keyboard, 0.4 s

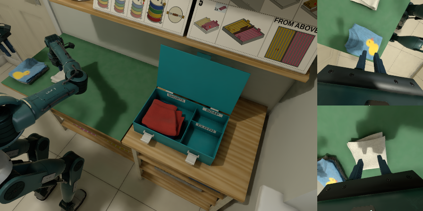R -524 850 841, -11 99 6, 89 13 -44, 42. L -772 737 860, 13 99 -7, -29 -3 -96, 22. Base. Camera 1679, 1 82 58, 100 -1 0

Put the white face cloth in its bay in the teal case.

R> d30 f16 s16 i2 j4
